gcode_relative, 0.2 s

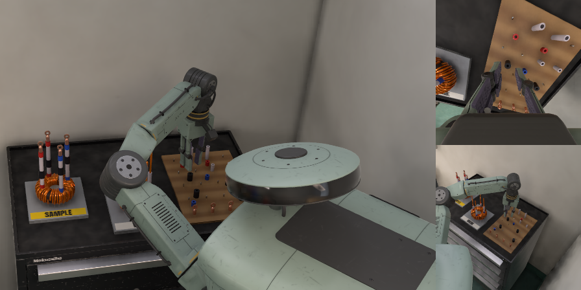R 589 -367 70, 0 0 -100, -34 -94 0, 28. Base. Camera -288 1022 1244, 41 -72 -56, -83 -56 10

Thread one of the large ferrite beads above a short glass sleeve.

G91 G1 X0.8 Y-0.8 Z-16.1
